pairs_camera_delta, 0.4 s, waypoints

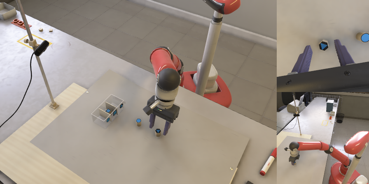R 78 138 1030, -10 80 59, -84 -39 38, 50. Camera 897, 0 -69 -72

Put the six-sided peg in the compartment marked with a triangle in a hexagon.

position x=-1 y=+12 z=+11 rotation rx=-0.1 ry=+0.0 rz=-0.1
